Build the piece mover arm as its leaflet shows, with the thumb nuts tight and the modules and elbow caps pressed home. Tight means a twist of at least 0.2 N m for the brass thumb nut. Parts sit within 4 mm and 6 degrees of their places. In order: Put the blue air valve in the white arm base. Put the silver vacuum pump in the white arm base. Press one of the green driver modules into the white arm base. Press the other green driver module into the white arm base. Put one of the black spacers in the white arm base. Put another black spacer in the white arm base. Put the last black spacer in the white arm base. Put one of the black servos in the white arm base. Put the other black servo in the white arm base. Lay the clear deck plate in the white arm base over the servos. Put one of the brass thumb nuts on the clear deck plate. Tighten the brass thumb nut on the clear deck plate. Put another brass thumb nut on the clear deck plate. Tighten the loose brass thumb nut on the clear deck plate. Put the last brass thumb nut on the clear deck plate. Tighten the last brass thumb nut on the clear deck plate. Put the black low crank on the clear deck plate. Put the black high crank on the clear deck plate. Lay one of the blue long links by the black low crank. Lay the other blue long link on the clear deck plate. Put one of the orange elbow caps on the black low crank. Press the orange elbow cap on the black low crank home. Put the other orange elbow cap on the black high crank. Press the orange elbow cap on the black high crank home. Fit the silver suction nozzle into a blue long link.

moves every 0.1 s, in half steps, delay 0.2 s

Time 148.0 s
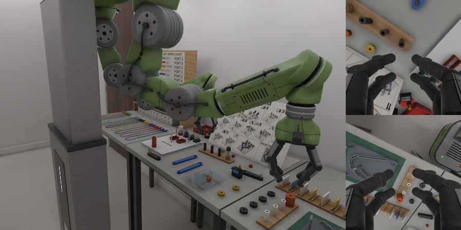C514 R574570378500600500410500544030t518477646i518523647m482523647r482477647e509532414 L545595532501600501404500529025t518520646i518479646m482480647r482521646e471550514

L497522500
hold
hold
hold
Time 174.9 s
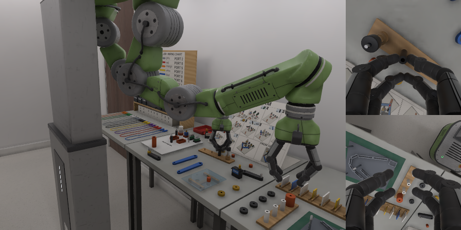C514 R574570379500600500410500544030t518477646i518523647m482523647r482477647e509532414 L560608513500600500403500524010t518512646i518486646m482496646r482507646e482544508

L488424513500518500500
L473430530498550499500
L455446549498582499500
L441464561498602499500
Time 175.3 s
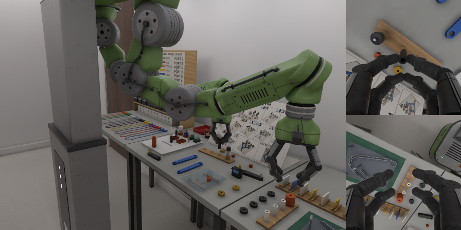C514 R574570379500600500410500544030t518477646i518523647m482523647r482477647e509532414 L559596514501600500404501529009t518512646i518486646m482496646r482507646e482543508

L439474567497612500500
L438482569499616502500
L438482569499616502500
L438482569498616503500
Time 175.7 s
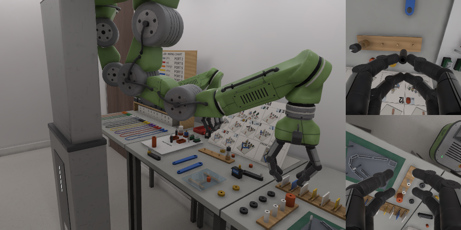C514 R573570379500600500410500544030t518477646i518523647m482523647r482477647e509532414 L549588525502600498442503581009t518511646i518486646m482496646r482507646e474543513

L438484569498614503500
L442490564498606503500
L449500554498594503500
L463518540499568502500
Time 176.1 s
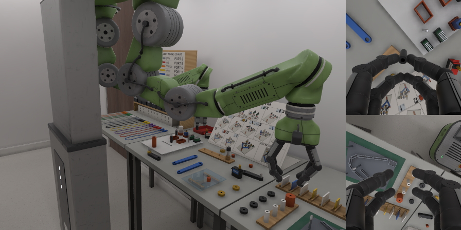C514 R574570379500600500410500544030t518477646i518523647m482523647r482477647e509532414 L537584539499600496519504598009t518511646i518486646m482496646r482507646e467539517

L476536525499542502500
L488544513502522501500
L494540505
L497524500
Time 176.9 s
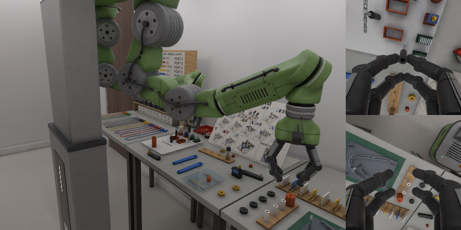C514 R574570379500600500410500544030t518477646i518523647m482523647r482477647e509532414 L529593549495600496567506574009t518511646i518486646m482496646r482507646e462540519

L497504500502500497500
Le491494496
L496500499500500497500
hold
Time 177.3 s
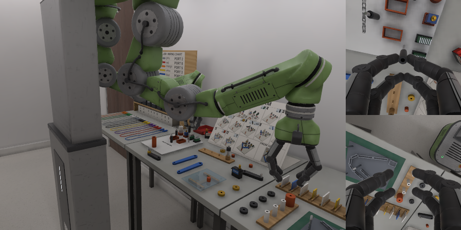C514 R574570379500600500410500544030t518477646i518523647m482523647r482477647e509533414 L529594549496600498567504574009t518511646i518486646m482496646r482507646e461541519

hold
L497504500
L497508500
L499508502
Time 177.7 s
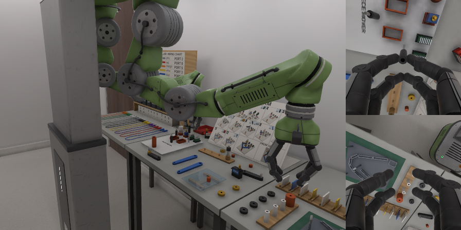C514 R573570379500600500410500544030t518477646i518523647m482523647r482477647e509532414 L529594548497600497567504574009t518511646i518486646m482496646r482507646e461541518

L499506502
L497504500
hold
hold
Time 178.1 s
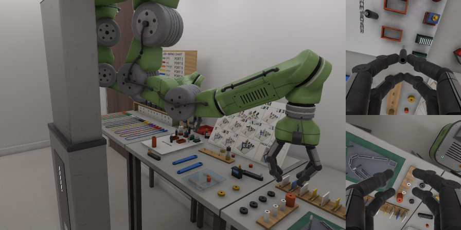C514 R574570379500600500410500544030t518477646i518523647m482523647r482477647e509532414 L529595549497600497567504574009t518511646i518486646m482496646r482507646e461541518

L497510500
L497522500
L497530500
L499530502
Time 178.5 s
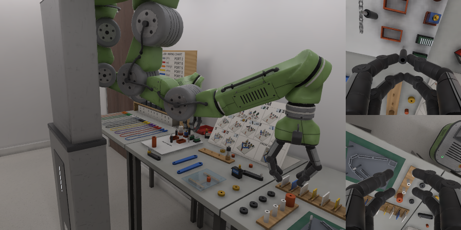C514 R574570379500600500410500544030t518477646i518523647m482523647r482477647e509532414 L529597548497600497567504574009t518511646i518486646m482496646r482507646e461542518

L497532500
L497532500
L498530499
L497526500
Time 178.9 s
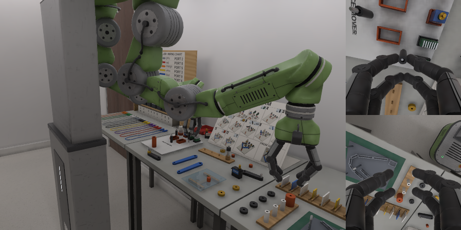C514 R574570379500600500410500544030t518477646i518523647m482523647r482477647e509532414 L529604549497600497567504574009t518511646i518486646m482496646r482507646e460544518

L497516500
hold
hold
Lt500496498i500506498m500507497r500493497
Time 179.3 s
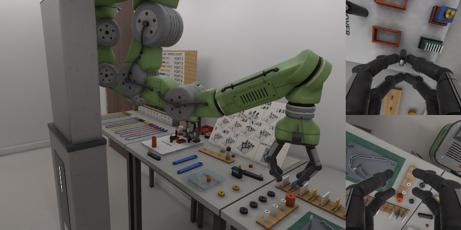C514 R573570379500600500410500544030t518477646i518523647m482523647r482477647e509532414 L529608549497600497567504574009t518511646i518486646m482496646r482507646e460546518

Lt500499499i500502499m500502499r500498499
Lt500501500i500499500m500499500r500501500
Lt500501500i500499500m500499500r500501500
Lt500502500i500498500m500498500r500502500
Lt500503500i500498500m500498500r500502500
Lt500506500i500494500m500493500r500507500
Li500496500m500489500r500508500
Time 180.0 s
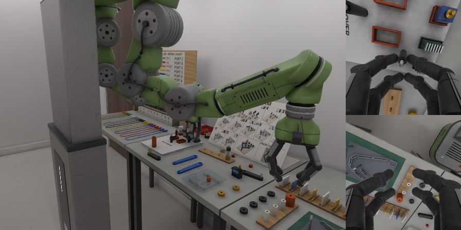C514 R574570379500600500410500544030t518477646i518523647m482523647r482477647e509533414 L529608549497600497567504574013t518513646i518484646m482493646r482509646e460546518

Li500498500
Li500501500m500493500r500504500
Lt500500501
hold
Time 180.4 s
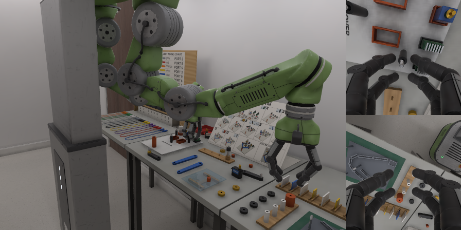C514 R574570379500600500410500544030t518477646i518523647m482523647r482477647e509532414 L529608549497600497567504574023t518519646i518480646m482484646r482517646e460546518

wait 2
Lr500501501
L497496500
L497480500
L500460503500496500500t500503500i500498501m500497501r500503500
L505438516500478500500t500506500i500494501m500494501r500506500
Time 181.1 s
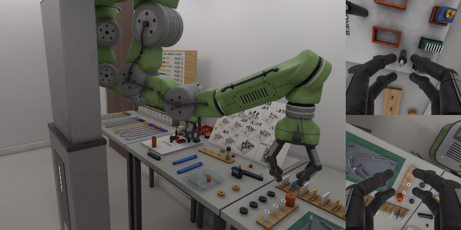C514 R574570379500600500410500544030t518477646i518523647m482523647r482477647e509532414 L529608549497600497567504574021t518519647i518481646m482482646r482519647e460546518

L512430534500456500500m500494500
L523448560503424500500i500496500
L531476578503396500500
L535494589503382500500
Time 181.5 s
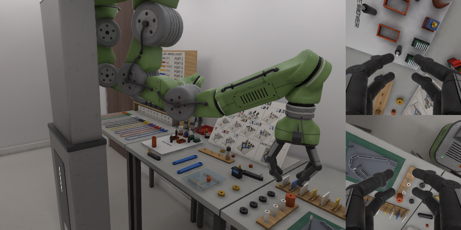C514 R573570379500600500410500544030t518477646i518523647m482523647r482477647e509532414 L531596553498600497550503587032t518524647i518476647m482477647r482524647e462542520

L535498589503380500500
L533498585503384500500
L529498577504394498500
L523500560504418498500
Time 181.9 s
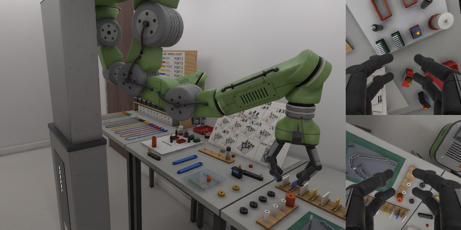C514 R574570379500600500410500544030t518477646i518523647m482523647r482477647e509533414 L538594571499600498470502595033t518524647i518475647m482475646r482525647e472539530

L513504540503446500500
L506504519503474500500
hold
L498498499501498498500
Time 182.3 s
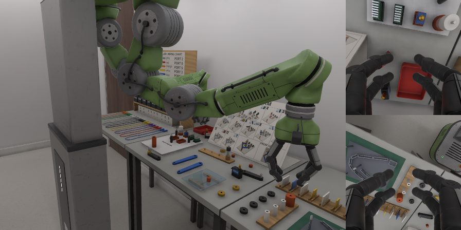C514 R574570379500600500410500544030t518477646i518523647m482523647r482477647e509532414 L543595582499600499426500568033t518524647i518475647m482475646r482525647e479534538

hold
hold
L497500500
hold
L497500500
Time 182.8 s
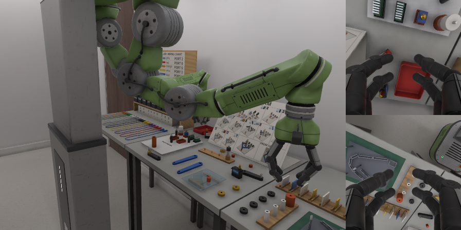C514 R573570379500600500410500544030t518477646i518523647m482523647r482477647e509532414 L543595582500600500425500566033t518524647i518475647m482475646r482525647e479534538

hold
L496500499
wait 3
B503500500
B512499500
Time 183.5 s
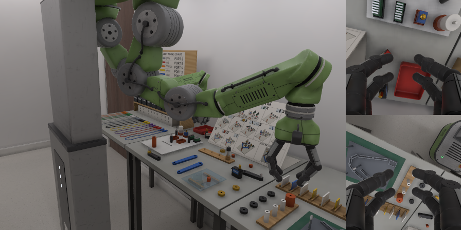C514 R574570379500600500410500544030t518477646i518523647m482523647r482477647e509532414 L543595582500600500425500566033t518524647i518475647m482475646r482525647e479535538

B525498500
B537497500
B544497500
B547496500
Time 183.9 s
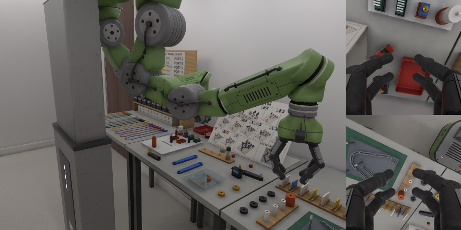C514 R578570381501600500410501544030t518477646i518523647m482523647r482477647e513533417 L547594585501600500425500566033t518524647i518475647m482475646r482525647e483534541

B544497500
B537497500
B526498500
B513499500
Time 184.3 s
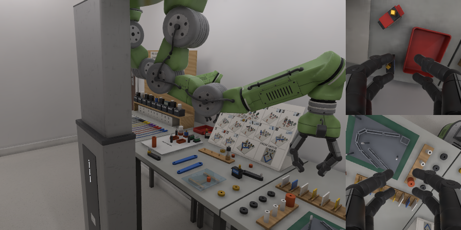C514 R596571393500600500410500544030t518477646i518523647m482523647r482477647e529533426 L565596597500600500425500566033t518524647i518475647m482475646r482525647e499534551

hold
hold
hold
hold
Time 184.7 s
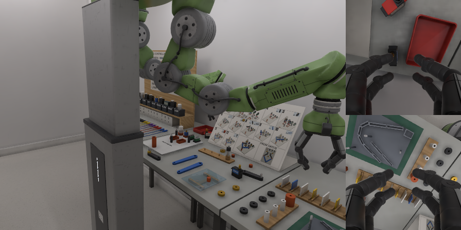C514 R599570395500600500410500544030t518477646i518523647m482523647r482477647e534532430 L568595599500600500425500566033t518524647i518475647m482475646r482525647e504535554

hold
hold
hold
hold
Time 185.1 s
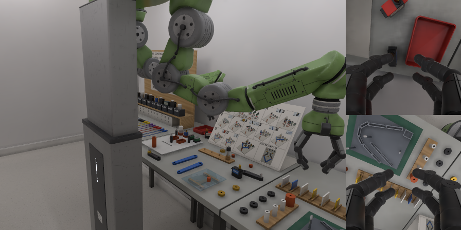C514 R599570395500600500410500544030t518477646i518523647m482523647r482477647e535533430 L568595599500600500425500566033t518524647i518475647m482475646r482525647e504534555

L508496489
L523498482
L527508480
L521516486
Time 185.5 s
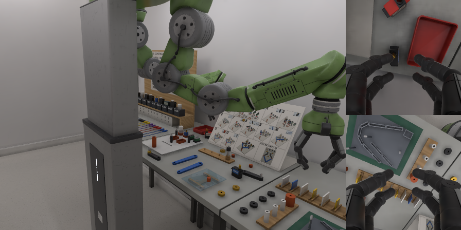C514 R598570395501600500410500544030t518477646i518523647m482523647r482477647e535532430 L570595598500600500425500566033t518524647i518475647m482475646r482525647e505534555

L509514492
R497498500
hold
L496498499
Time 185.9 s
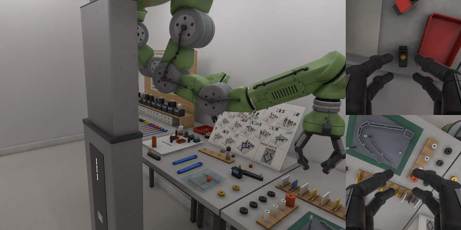C514 R599570395500600500410500544030t518477646i518523647m482523647r482477647e535533430 L574598595500600500425500566033t518524647i518475647m482475646r482525647e508533554

hold
hold
L499514502
L499528502
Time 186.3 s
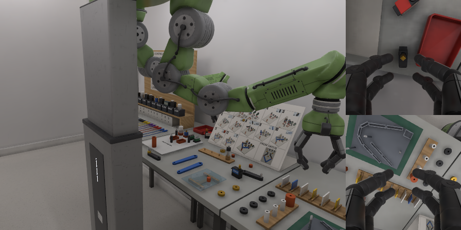C514 R599570395500600500410500544030t518477646i518523647m482523647r482477647e535533430 L573598595500600500425500566033t518524647i518475647m482475646r482525647e508533554

L497538500
L498540499
L498542499
L500534500501498498500
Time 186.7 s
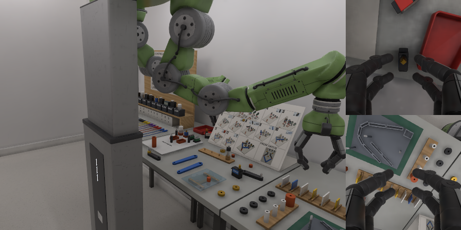C514 R599570395500600500410500544030t518477646i518523647m482523647r482477647e535533430 L574604595500600500425500566033t518524647i518475647m482475646r482525647e508533554

L497520500
hold
hold
Lt500497500i500503500m500503500r500496500
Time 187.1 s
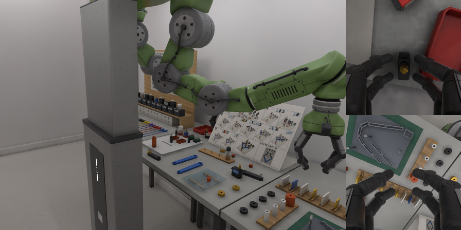C514 R599570395500600500410500544030t518477646i518523647m482523647r482477647e535533430 L574610595500600500425500566033t518524647i518475647m482475646r482525647e509534555

Lt500494500i500505500m500505500r500494500
Li500505500
Lt500494500i500505500m500505500r500494500
Lt500495500i500505500m500505500r500494500
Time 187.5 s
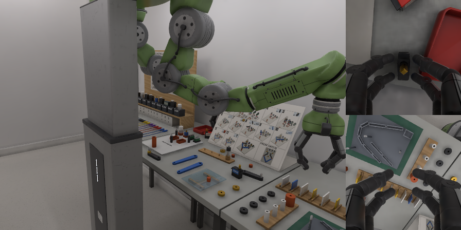C514 R599570395500600500410500544030t518477646i518523647m482523647r482477647e535533430 L574610595500600500425500566026t518521647i518478647m482478647r482521647e509534554

Lt500495500i500505500m500505500r500494500
Lt500494500i500506500m500505500r500494500
Lt500495498i500507497m500506498r500493497
Lt500487494i500519491m500518492r500481491
Lt500480489i500530484m500529484r500470483
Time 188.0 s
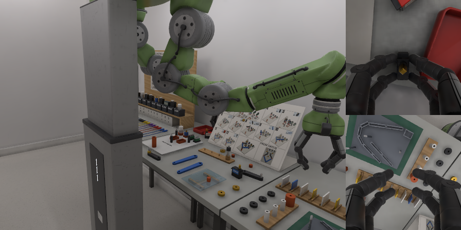C514 R599570395500600500410500544030t518477646i518523647m482523647r482477647e535533430 L574610595500600500425500566017t518515648i518482648m482483647r482516648e509534554

Lt500478488i500532483m500532483r500468482
Lm500531484
Lt500479489r500469483
hold
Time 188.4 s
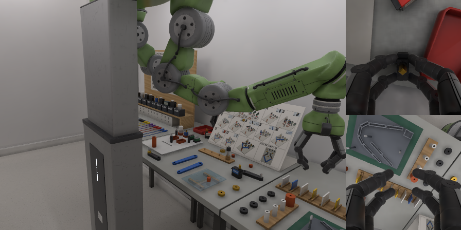C514 R599570395500600500410500544030t518477646i518523647m482523647r482477647e535533430 L574610595500600500425500566014t518513646i518484646m482484646r482514646e509534554

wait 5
L498480499
L497458498
L492436497
L483426490499502502500
